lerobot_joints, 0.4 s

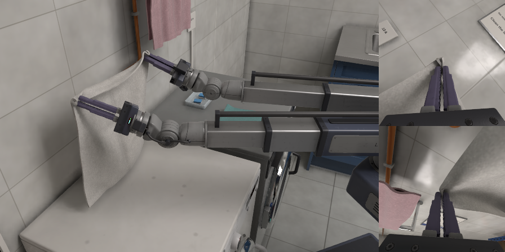R joints -60 222 231 0 24 -28, 592 754 1213, 46 79 41, -66 61 -44, 4. L joints 69 117 134 0 25 -114, 360 983 1215, 33 85 42, 25 -50 83, 4. Torso joints 628. Camera -420 965 1633, 78 -27 -56, -34 -94 -1
{"right_j1.pos": -59.5, "right_j2.pos": 221.6, "right_j3.pos": 230.6, "right_j4.pos": -0.1, "right_j5.pos": 24.3, "right_j6.pos": -28.4, "right_grip.pos": 5, "left_j1.pos": 69.1, "left_j2.pos": 117.4, "left_j3.pos": 134.0, "left_j4.pos": -0.3, "left_j5.pos": 24.7, "left_j6.pos": -113.8, "left_grip.pos": 5, "t1.pos": 627.7}

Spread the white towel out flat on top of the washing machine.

{"right_j1.pos": -60.4, "right_j2.pos": 189.1, "right_j3.pos": 198.0, "right_j4.pos": -0.1, "right_j5.pos": 6.5, "right_j6.pos": -38.7, "right_grip.pos": 0, "left_j1.pos": 70.9, "left_j2.pos": 86.2, "left_j3.pos": 102.4, "left_j4.pos": -3.4, "left_j5.pos": 6.8, "left_j6.pos": -112.3, "left_grip.pos": 0, "t1.pos": 627.7}
